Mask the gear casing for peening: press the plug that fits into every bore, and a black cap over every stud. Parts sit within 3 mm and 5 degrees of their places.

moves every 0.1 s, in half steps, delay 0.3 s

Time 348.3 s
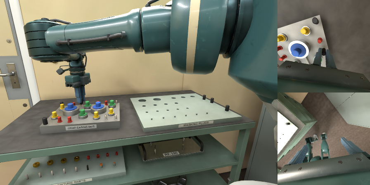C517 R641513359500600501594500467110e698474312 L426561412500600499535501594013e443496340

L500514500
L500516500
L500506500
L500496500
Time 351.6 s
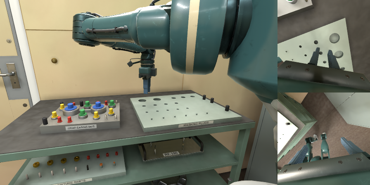C517 R641513359500600501594500467110e698474312 L510553427499600500535500594028e461484377

L606500516
L607500517e586486551
L606500519e589492546
L605498518e588500539
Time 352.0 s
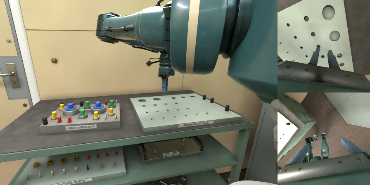C517 R641513359500600501594500467110e698474312 L533553432499600500535500594028e477482390

L606500516e596500534
L605500518
L605502518
L599508517
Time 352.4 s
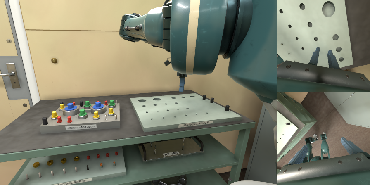C517 R641513359500600501594500467110e698474312 L557553436500600500535500594028e497481400

L586516514
L559524510
L534526505
L513516505
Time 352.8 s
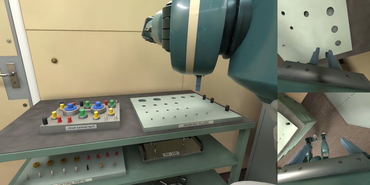C517 R641513359500600501594500467110e698475312 L578555440499600500535500594028e518484403

L503506502
hold
hold
L497514501
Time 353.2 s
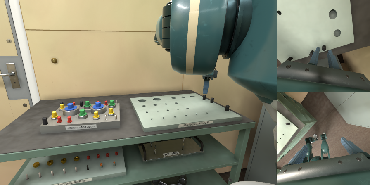C517 R641513359500600501594500467110e698475312 L585559441500600500535500594028e523487403

L497530501
L497534501
L500526500500500500483
L500516500
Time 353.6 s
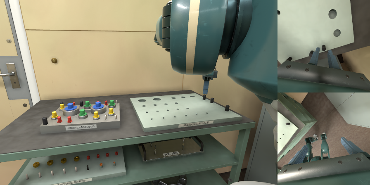C517 R641513358500600501594500467110e698475312 L585561441500600500535500594028e523488403

L500508500
L500504500
hold
hold
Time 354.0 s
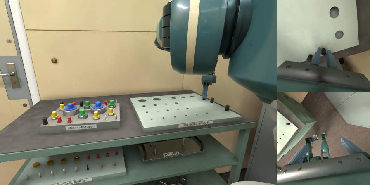C517 R641513359500600501594500467110e698475312 L585565441500600500535500594014e523490403

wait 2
L500484500
L495464497
L476446486
L449444473
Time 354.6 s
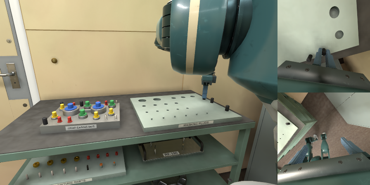C517 R641513359500600501594500467110e698475312 L585565441500600500535500594013e523490403

L424454464
L410470456
L404484450
L401494448e399482470
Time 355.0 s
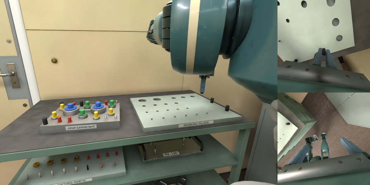C517 R641513359500600501594500467110e698475312 L575554436500600501535499594013e510483402

L400500450e399492463
L401500451e405500457
L401500451
L402500449
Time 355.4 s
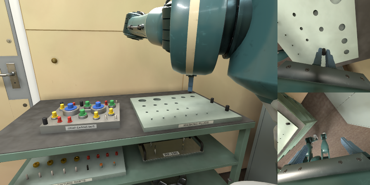C517 R641513359500600501594500467110e698474312 L554551425500600501535499594013e487479396

L401500451
L401502451
L403502452
L403500452
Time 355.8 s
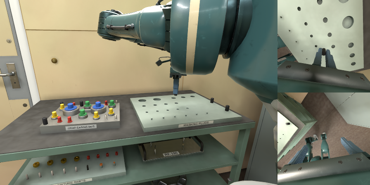C517 R641513359500600501594500467110e698475312 L533551414500600501535499594013e467482382

L402500449
L402500449
L403500452
L403500452e464544381
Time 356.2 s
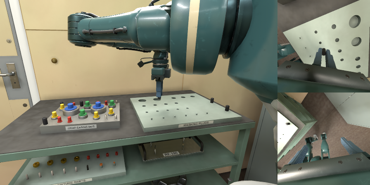C517 R641513359500600501594500467110e698475312 L512551403500600500535500594013e450488362

L403500452e478546381
L403500452e488540380
L403500452e497532383
L403502452e507526394
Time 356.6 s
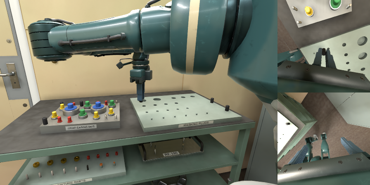C517 R641513359500600500594500467110e698475312 L492551392501600500535500594013e442498336

L408502455e513518408
L417506460e515512421
L441512471
L464518482
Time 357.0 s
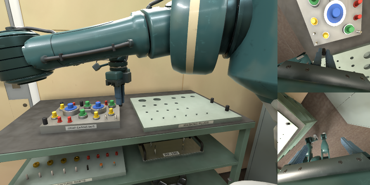C517 R641513359500600501594500467110e698474312 L472552382501600500535500594013e444504312

L483514493
hold
hold
hold
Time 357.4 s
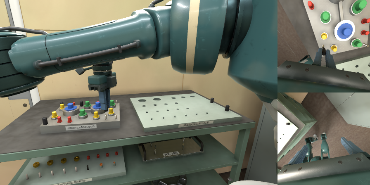C517 R641513359500600501594500467110e698474312 L463555377500600500535500594013e446505304

L502508501
L502516501
L500526500
L500530500500500500493e501506498
L500528500500500500493e502508501
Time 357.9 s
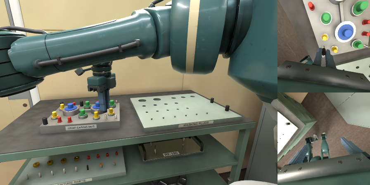C517 R641513359500600501594500467110e698474312 L463556377500600500535500594013e446504304

L500524500500500500493
L500514500
L500514500
L500514500
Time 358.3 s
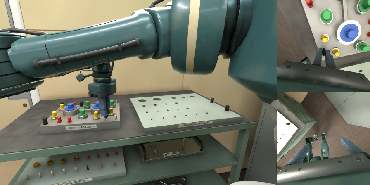C517 R641513358500600501594500467110e698474312 L463561377500600499535501594013e446505304

L500514500
L500504500
L500492500
L500490500
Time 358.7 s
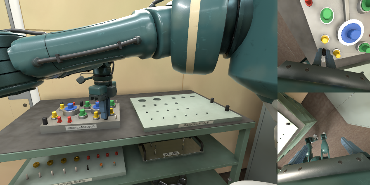C517 R641513358500600501594500467110e698474312 L463563377499600500535500594013e446505304

hold
hold
L499490502500500500514
hold
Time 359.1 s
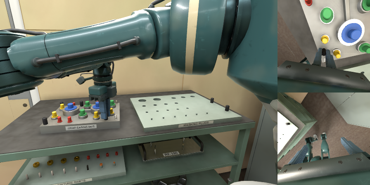C517 R641513359500600500594500467110e698475312 L463563377500600500535500594014e446505304

hold
hold
L500498500
L503480499e501506498
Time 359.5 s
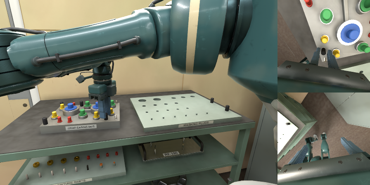C517 R641513358500600501594500467110e698474312 L463562377500600500535500594028e446505304

L509464500
L542464508
L577474514e488496546
L600488518e485492567
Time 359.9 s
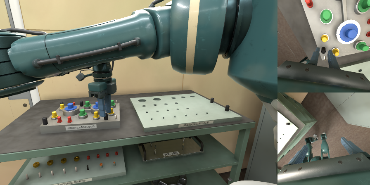C517 R641513359500600501594500467110e698474312 L463558377500600500535500594028e446505304

L608496520e485488583
L611500519e490478602
L611500519e498472616
L611500519e507464626
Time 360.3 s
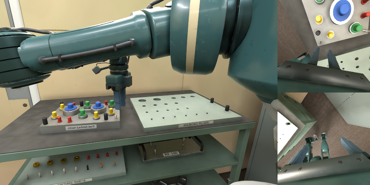C517 R641513358500600501594500467110e698474312 L483554381500600500535501594028e443503318

L613500520
L613500520
L613500520
L613500520
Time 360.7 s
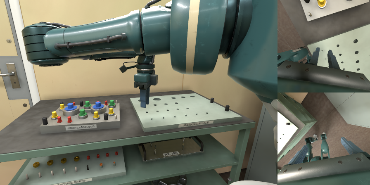C517 R641513359500600501594500467110e698474312 L507554386499600500535501594028e444495346

L613500520e593448624
L612500522
L613500523
L614500521
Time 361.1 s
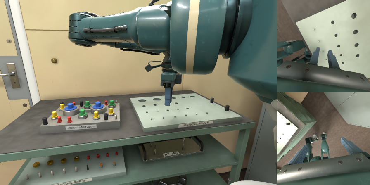C517 R641513359500600501594500467110e698474312 L531554390499600500535501594028e459483375

L614500521
L614500521e614486554
L614500521
L613500520
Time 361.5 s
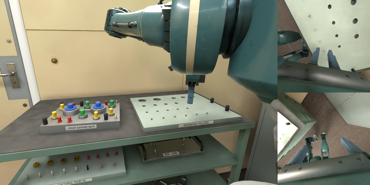C517 R641513359500600501594500467110e698474312 L555554395499600500535501594028e483478394

L613500520
L605504521
L595512519
L567520515
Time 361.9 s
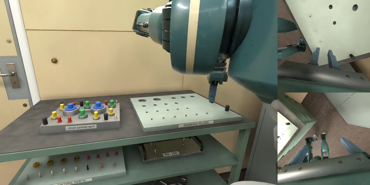C517 R641513359500600501594500467110e698475312 L579554399499600500535501594028e508477401

L540524511
L518516505
hold
hold
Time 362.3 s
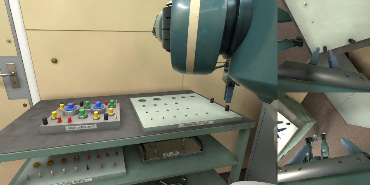C517 R641513359500600501594500467110e698475312 L594558402499600500535501594028e522481403

hold
L499516502
L501530503
L499534502
L499528502500500500483
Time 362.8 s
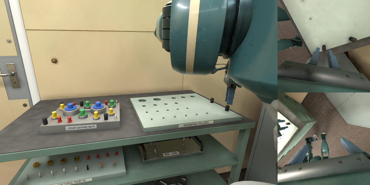C517 R641513359500600501594500467110e698475312 L595559402500600500535500594028e523482403

L500518500e504504500
L500508500
L500502500
hold
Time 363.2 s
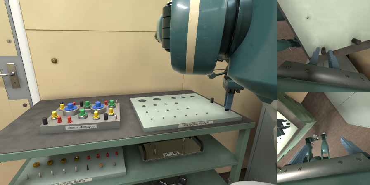C517 R641513359500600501594500467110e698474312 L594565403500600500535500594021e524485403

hold
hold
hold
L500482500
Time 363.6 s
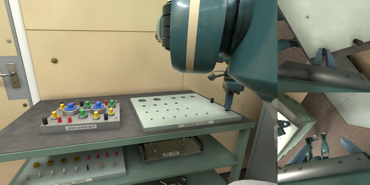C517 R641513359500600501594500467110e698474312 L594566403500600500535500594013e524485403

L496462500
L473448494
L444446489
L417456485
L402472481
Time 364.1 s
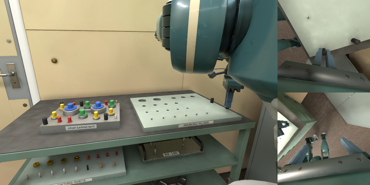C517 R641513359500600501594500467110e698474312 L593561403500600500535500594013e521481403

L396486480e399484479
L395494479
L395498479
L395502479
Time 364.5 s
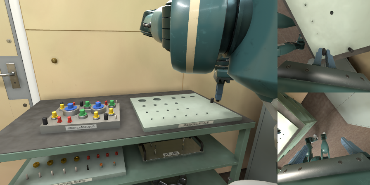C517 R641513359500600501594500467110e698474312 L575552399500600500535500594013e500476400

L394502481
L395500479
L393500478e399520422
L392502480e398526408
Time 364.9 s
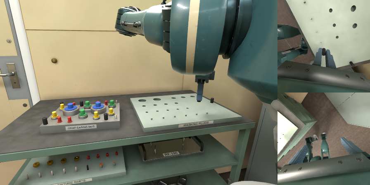C517 R641513359500600501594500467110e698475312 L553552394501600500535500594013e477478390

L394502481
L394502481
L395500479
L394500481
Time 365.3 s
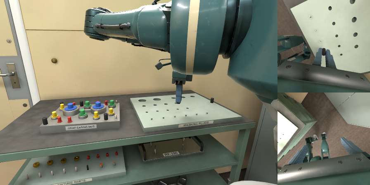C517 R641513359500600501594500467110e698474312 L530552389501600500535500594013e455484370

L392500480e462562361
L394500481e478560365
L394500481e493550374
L394502481e504536387
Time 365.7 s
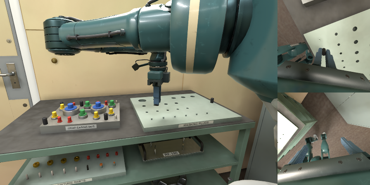C517 R641513359500600501594500467110e698474312 L507552384501600500535500594013e443497340

L397504483e508524401
L408506484e511514424
L433512489e509510448
L460516493e506502473
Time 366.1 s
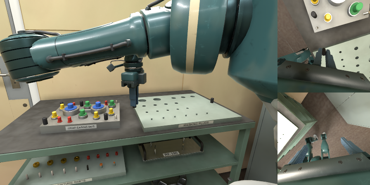C517 R641513359500600501594500467110e698474312 L485552380501600500535500594013e443506315

L482512499
L494506499
hold
hold
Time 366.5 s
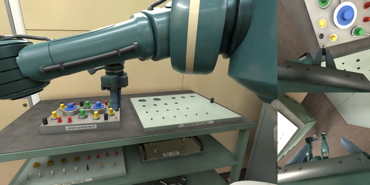C517 R641513359500600501594500467110e698474312 L473555377500600499535500594013e445507308

L500508500
L500516500
L500524500
L500530500500500500493
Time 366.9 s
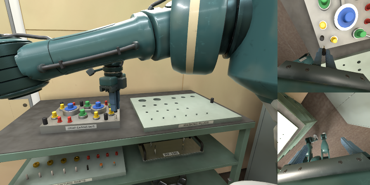C517 R641513359500600501594500467110e698474312 L472555377500600499535501594013e445507308

L500528500500500500493e502508497
L500520500502500501493e503508495
L500514500
L500510500500500500500
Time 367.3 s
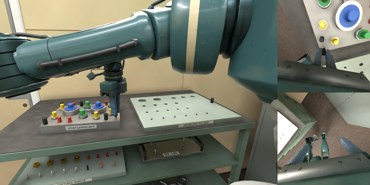C517 R641513359500600501594500467110e698474312 L472561377500600499535501594013e445507308

L500514500
L500516500
L500506500
L500496500
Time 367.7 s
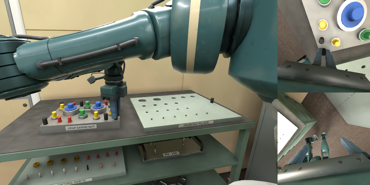C517 R641513358500600501594500467110e698474312 L472563377499600500535500594013e445507307

L500494500
hold
hold
hold
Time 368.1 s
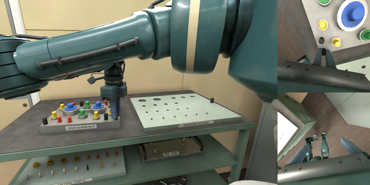C517 R641513359500600500594500467110e698474312 L472563377500600500535500594013e445507307

L500494500500500500514
hold
hold
hold
L500492500
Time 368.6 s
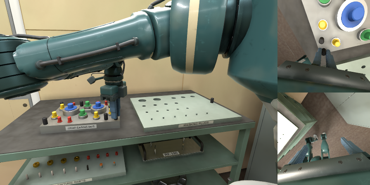C517 R641513359500600501594500467110e698474312 L472562377499600500535500594024e445507307

L500472500e500504500
L518462508
L552468522500502500500
L580480534500506500500
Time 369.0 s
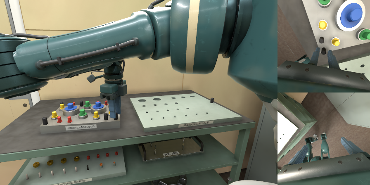C517 R641513359500600501594500467110e698474312 L472559377500600500535500594027e445507307

L593492539498506499500e489480609
L598498542498506499500
L601500541501508498500
L601500541501508498500
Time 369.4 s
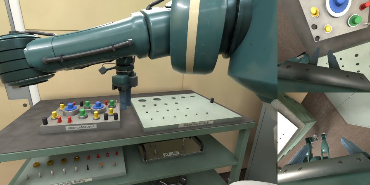C517 R641513359500600501594500467110e698474312 L487555384500600500538500593027e442504324

L601500541501506498500
L601500541500506500500
L601500541500508500500
L602500544501508498500e575446611
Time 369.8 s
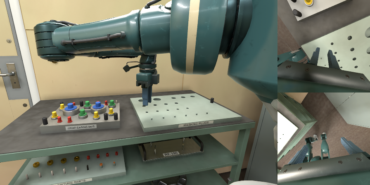C517 R641513359500600501594500467110e698474312 L509554393499600500542500591027e446492353

L602500544501508498500e582454599
L600500543501508498500e588466587
L602502544499508497500e593474576
L602500544499506497500e599478565
